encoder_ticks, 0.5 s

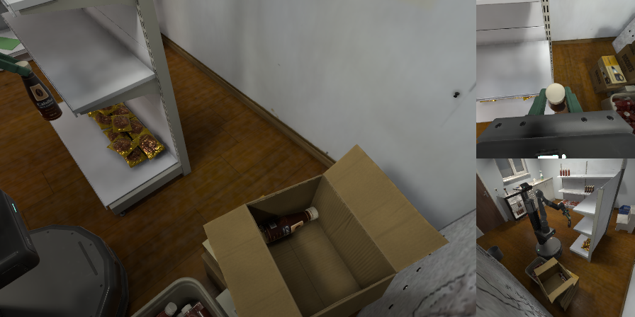R joints -61 11 119 -57 47 101, 393 241 872, 67 -6 -74, -3 -100 6, 35. Torso joints 255. Camera 398 -643 1328, 40 46 -79, 75 -66 0
1359,2175,3402,1397,2578,3198,35,255

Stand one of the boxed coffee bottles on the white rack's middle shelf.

1387,2300,3274,1348,2529,3220,0,255
